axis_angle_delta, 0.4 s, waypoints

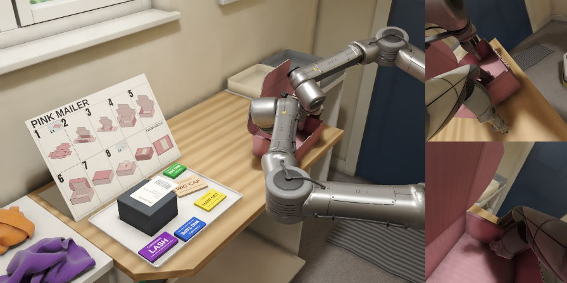R 648 -208 828, 21 -8 -97, 0 -100 8, 3, tips 17 40 132, 28 58 135, 6 59 134, -11 60 130. L 643 18 821, 6 5 -100, 3 100 5, 99, tips 9 7 134, 25 -109 135, 6 -109 135, -11 -109 132. Base. Camera 168 1100 1591, 48 -71 -52, -83 -56 0

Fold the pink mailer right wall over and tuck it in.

right position: 0.3 0.1 -1.2; rotation: -0.97 0.13 0.19 2.8; gripper: 0.0; thumb: 0.4 3.3 -1.6; index: -0.6 -1.9 -0.9; middle: 0.0 -1.0 -0.5; ring: 0.0 -0.2 -0.1
left position: 0.0 0.2 -1.3; rotation: 0.94 0.29 -0.15 2.6; gripper: 9.8; thumb: 0.0 0.0 0.0; middle: 0.2 0.3 0.2; ring: 0.0 0.0 0.0
